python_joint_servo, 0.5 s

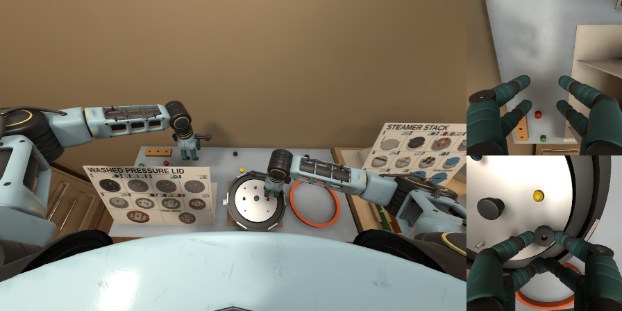R joints 38 46 -78 117 46 -87 83, 324 -161 91, -2 -9 -100, 97 -22 0, 21, tips 19 -18 130, 19 19 131, -19 6 127, -19 -5 127. L joints 81 42 -107 98 79 -69 58, 459 170 156, 0 0 -100, -100 3 0, 34, tips 18 25 131, 19 -25 131, -19 -25 131, -19 25 131. Torso joints 907. Base. Head 0 60. Camera 120 0 729, 49 0 -87, 0 -100 0
right.servo_j([0.655, 0.805, -1.355, 2.037, 0.798, -1.522, 1.441])
right.gripper.move(0.021)
right.move_thumb(0.019, -0.018, 0.130)
right.move_index(0.019, 0.019, 0.131)
right.move_middle(-0.019, 0.006, 0.127)
right.move_ring(-0.019, -0.005, 0.127)
left.servo_j([1.415, 0.726, -1.860, 1.711, 1.385, -1.203, 1.008])
left.gripper.move(0.034)
left.move_thumb(0.018, 0.025, 0.131)
left.move_index(0.019, -0.025, 0.131)
left.move_middle(-0.019, -0.025, 0.131)
left.move_ring(-0.019, 0.025, 0.131)
torso.move(0.907)
base.move(0.000, 0.000, 0.000)
head.move(-0.001, 1.052)

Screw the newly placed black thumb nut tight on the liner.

right.servo_j([0.753, 0.818, -1.453, 2.043, 0.795, -1.464, 0.855])
right.gripper.move(0.028)
right.move_thumb(0.019, -0.023, 0.130)
right.move_index(0.019, 0.023, 0.131)
right.move_middle(-0.019, 0.017, 0.129)
right.move_ring(-0.019, -0.017, 0.129)
left.servo_j([1.415, 0.726, -1.860, 1.712, 1.385, -1.204, 1.008])
left.move_thumb(0.018, 0.026, 0.131)
left.move_middle(-0.019, -0.024, 0.131)
